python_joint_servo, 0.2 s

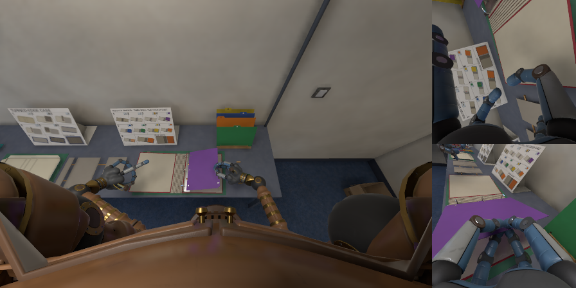R joints -25 -27 12 102 84 -46 32, 438 -4 104, 46 83 -33, 63 -56 -54, 3, tips 0 -14 177, 11 -2 176, 2 9 178, -7 -1 178. L joints 29 -12 32 113 52 -95 -32, 406 508 166, 65 -30 -70, -74 -44 -51, 24, tips 0 22 162, 143 0 160, 0 -22 163, -146 0 158. Torso joints 641. Base. Head 0 60. Camera 98 1 1011, 50 0 -87, 0 -100 0
right.servo_j([-0.434, -0.478, 0.206, 1.772, 1.462, -0.805, 0.554])
right.gripper.move(0.003)
right.move_thumb(0.000, -0.014, 0.177)
right.move_index(0.011, -0.002, 0.176)
right.move_middle(0.002, 0.009, 0.178)
right.move_ring(-0.007, -0.001, 0.178)
left.servo_j([0.514, -0.208, 0.564, 1.964, 0.909, -1.650, -0.566])
left.gripper.move(0.024)
left.move_thumb(0.000, 0.022, 0.162)
left.move_index(0.143, 0.000, 0.160)
left.move_middle(0.000, -0.022, 0.163)
left.move_ring(-0.146, 0.000, 0.158)
torso.move(0.641)
base.move(0.000, 0.000, 0.000)
head.move(-0.001, 1.051)

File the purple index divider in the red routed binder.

right.servo_j([-0.450, -0.488, 0.202, 1.791, 1.415, -0.777, 0.598])
right.gripper.move(0.000)
right.move_thumb(-0.003, 0.006, 0.163)
right.move_index(-0.016, 0.014, 0.156)
right.move_middle(0.000, -0.029, 0.146)
right.move_ring(0.037, -0.007, 0.136)
left.servo_j([0.514, -0.208, 0.564, 1.963, 0.909, -1.649, -0.567])
left.move_index(0.147, 0.000, 0.157)
left.move_middle(0.000, -0.021, 0.162)
